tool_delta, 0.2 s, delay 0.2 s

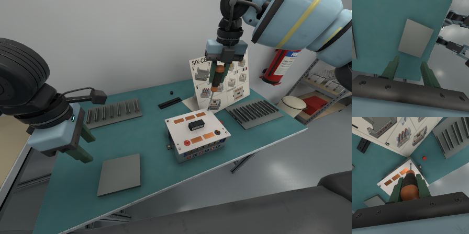R 152 223 404, 0 100 1, 100 0 -4, 29. L -232 283 152, 0 100 -1, 35 -1 -94, 52. Base. Head -9 47. Camera 476, 0 73 68, 100 0 0

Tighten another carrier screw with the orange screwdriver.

R500502507499501573471 L500500500 B500500500
